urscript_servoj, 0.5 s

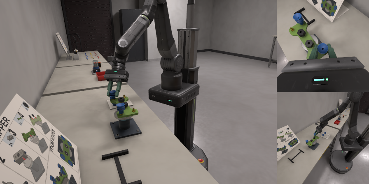R joints 1 29 96 49 24 113, 598 13 1013, 60 29 -74, 44 -90 1, 31. Torso joints 487. Base. Camera 1112 656 1323, -69 -64 -35, -67 74 -5
servoj([0.0219, 0.5094, 1.6716, 0.8499, 0.4167, 1.9649])
rq_move(184)
set_torso([0.487])
set_base([0.000, 0.000, 0.0000])

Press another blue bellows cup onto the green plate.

servoj([0.0248, 0.5258, 1.6705, 0.8686, 0.4117, 1.9432])
rq_move(252)
set_base([0.000, 0.000, 0.0003])
